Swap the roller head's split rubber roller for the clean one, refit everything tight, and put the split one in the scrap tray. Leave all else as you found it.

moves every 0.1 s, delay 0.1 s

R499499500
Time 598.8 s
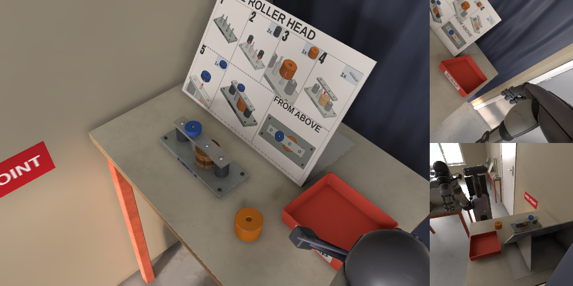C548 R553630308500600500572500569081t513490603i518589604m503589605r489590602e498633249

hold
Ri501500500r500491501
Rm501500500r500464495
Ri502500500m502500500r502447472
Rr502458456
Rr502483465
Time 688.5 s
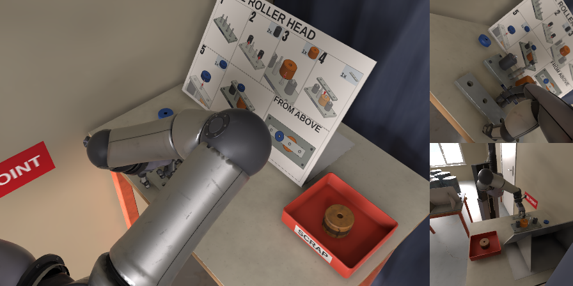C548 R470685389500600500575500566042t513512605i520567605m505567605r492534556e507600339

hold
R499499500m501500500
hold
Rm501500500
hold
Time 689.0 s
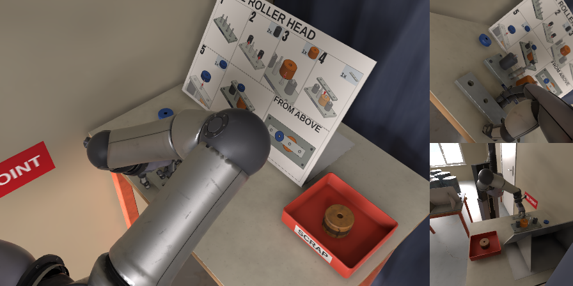C548 R470685389500600500575500566042t513512604i520567605m505566605r492534556e507600339

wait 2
Rt500505500i500495500m500495500
hold
Rt500505500i500495500m499495500
Rt500504500i500495500m499495500
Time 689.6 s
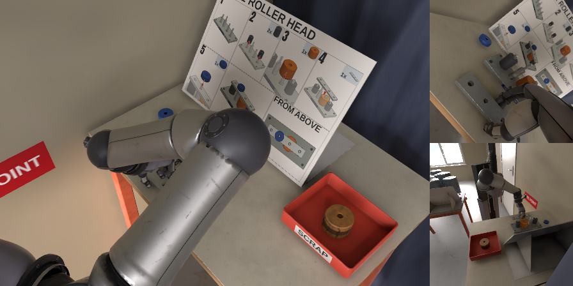C548 R470685389500600500575500566033t513516605i520562605m506562605r492534556e507600339

Rt500504500i500496500m500495500
Rt500504500i500495500m501500500
R499500499t500504499i500499499m500499499
Rt501514497i499495499m499494498r500500498
R499501499t502522493i499490497m499489496
Rt502523492i499488497m500489496r500500497
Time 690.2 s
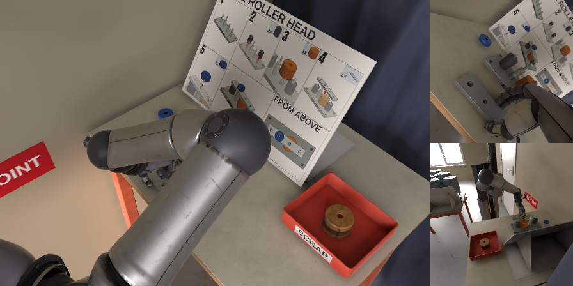C548 R470685389500600500575500566027t513520604i520559605m505559605r492534554e507600339

R499502500t502523493i499487497m500488496
Rr500500498
R499501500r500500498
R499501500500500500500i498488497r500500498
hold
Rr500500498
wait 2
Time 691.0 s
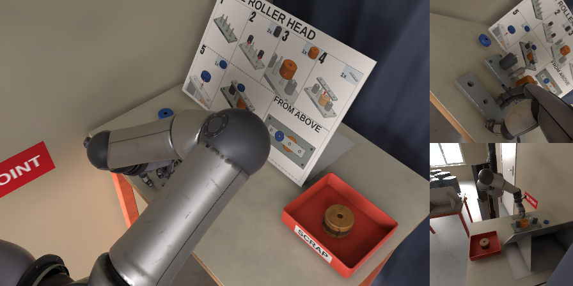C548 R470685389500600500575500566026t513520604i520559605m506559605r492534549e507600339

R499493500r500501498
R500485500
R505474503
R512466507
R522459514r500501499
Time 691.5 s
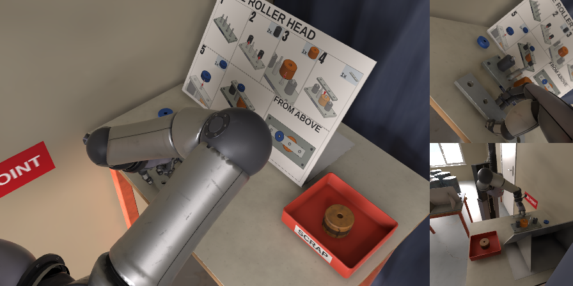C548 R471680389500600500575500566026t513520604i520559605m506559605r492535547e508597336

R531455520500501500500e515492473
R536453524e515495474
R537454525e512497478
R535459525501501500500e508498484
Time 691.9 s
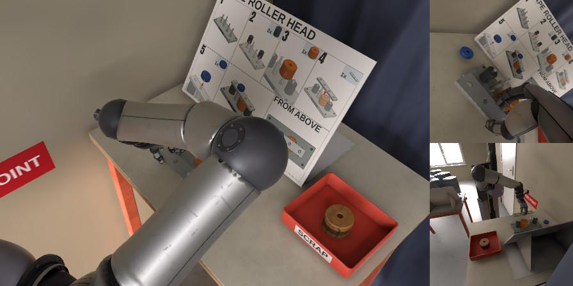C548 R480668395500600500575500566026t513520604i520559605m506559605r492536547e512595328

R531468523e506499490
R527482520e504502496
R522496515e504505500
R515509510
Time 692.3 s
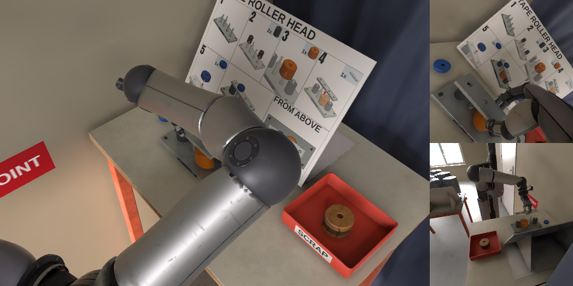C548 R490658402500600500576500565026t513520604i520559605m506559605r492536546e514595326

R508515505
R503513502500501499500
hold
hold
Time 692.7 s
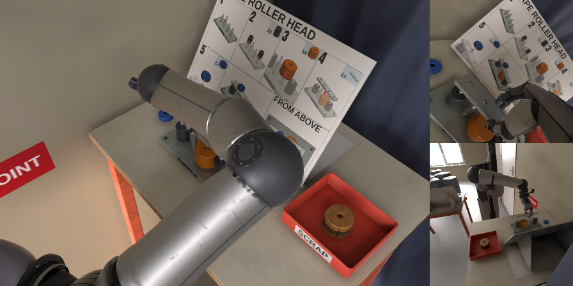C548 R493662404500600500576500565026t513520604i520559605m506559605r492536546e514597327

R499500500500500500500
hold
hold
hold
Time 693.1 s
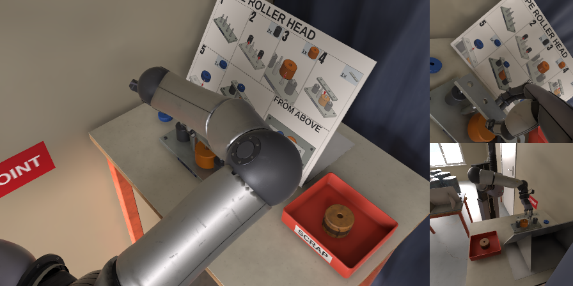C548 R494663404500600500576500565026t513520604i520559605m506559605r492536546e514597327

R498500500
R498502500501499500500
R498503499
R499503499
R499503499
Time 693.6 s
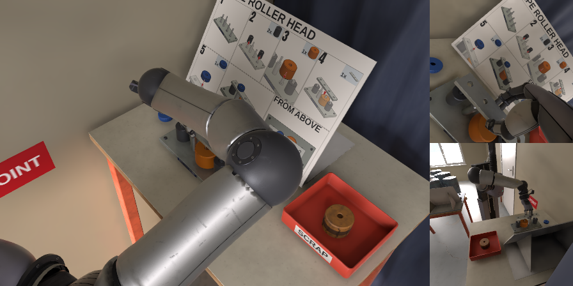C548 R493664404500600501576499565026t513520604i520559605m506559605r492536546e515597327

R499504499
R499504499
R500505499
R500506499
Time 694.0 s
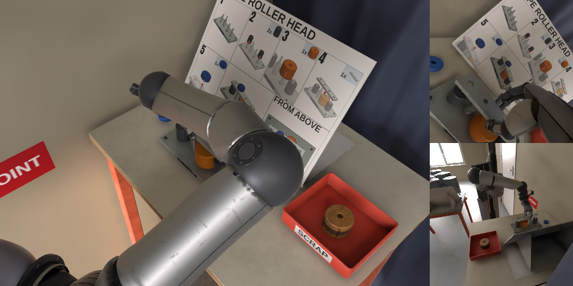C548 R493665404500600501576499565026t513520604i520559605m506559605r492536546e515598327

R500508499
R499508499500500499500
R498508499
R499506500
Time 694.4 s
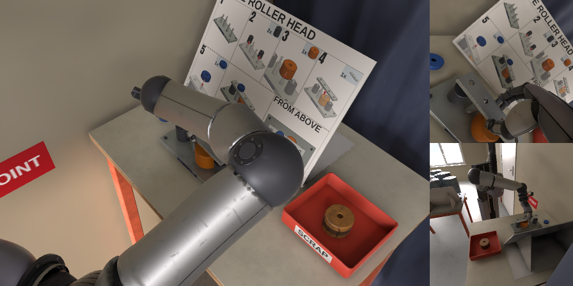C548 R494668404500600501576499565026t513520604i520559605m506559605r492536546e515598328

R499505500
R500505500
R500506500
R500507500
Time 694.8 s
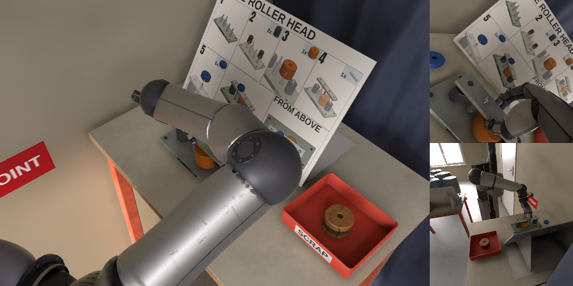C548 R494669404501600501576498565026t513520604i520559605m506559605r492536546e515599328

R499506499
hold
R499501499
hold
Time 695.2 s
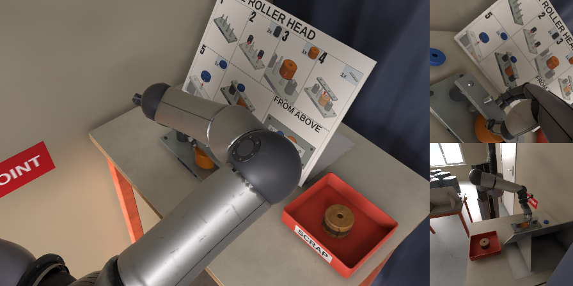C548 R494671404501600501576499565026t513520604i520559605m506559605r492536546e515599329

hold
Rt501518495i499491498m499491497
Rt500506499i500497499m500497499
R498500499t500499500i500501500m500501500
Rt500498500i500502500m500502500
Rt500497500i500503500m500503500
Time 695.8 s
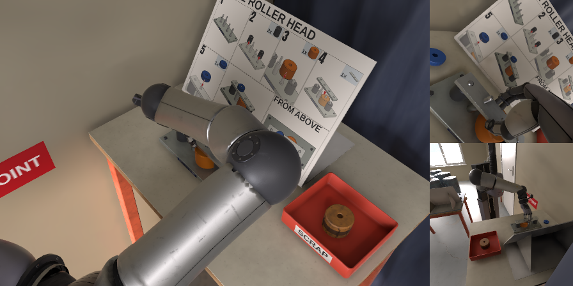C548 R494671404501600501576499565030t513518604i520560605m506560605r492536546e515599329

Rt500496500i500504500m500504500
Rt500492500i500509500m500510500r500499504
R499499500i500506500r500498506
Ri500504500m500507500r500498507
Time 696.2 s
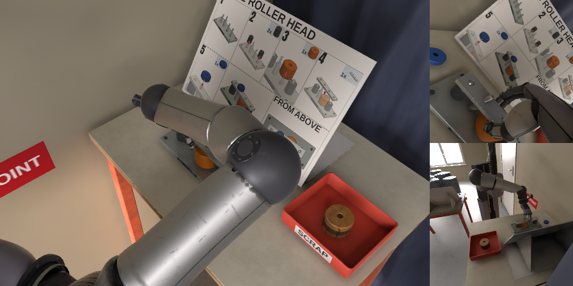C548 R494672404501600501576499565043t513512604i520567605m506568605r492535549e515599329

Rm500501500
Rm500499500r500500503
hold
R499497500t499500500
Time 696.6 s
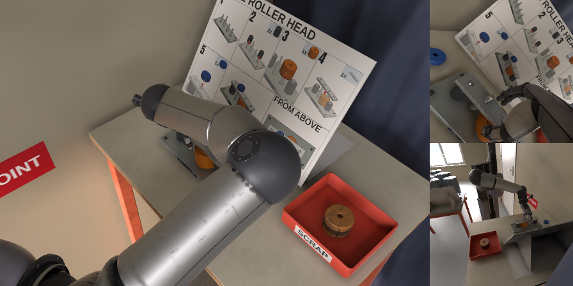C548 R494671404501600501576499565048t513509604i520569605m506570605r492534555e515599329

R498490500
R497482500500499500500e501497495
R496476503500496500500
R493475507500490500500
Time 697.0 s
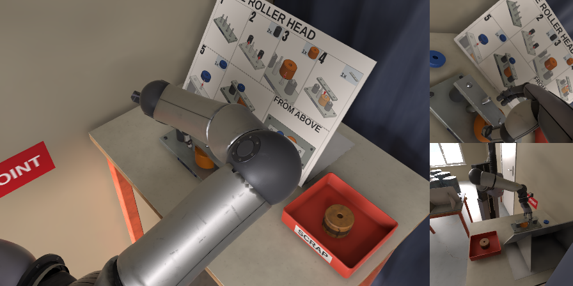C548 R493668404501600501575499566048t512509604i520569605m506570605r492534555e515598328

R488480516500481500500
R482486524500472500500
R477493531500464500500
R475499533500459500500e500512512
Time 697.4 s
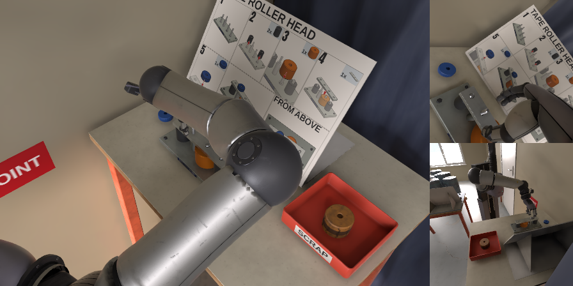C548 R489662411500600501556499583048t512509604i520569605m506570605r492534555e514598328

R474502533500456500500e501516513
R475503533501455500500e501519515
R476504533501455500500e499521518
R476505533501455500500e497524522
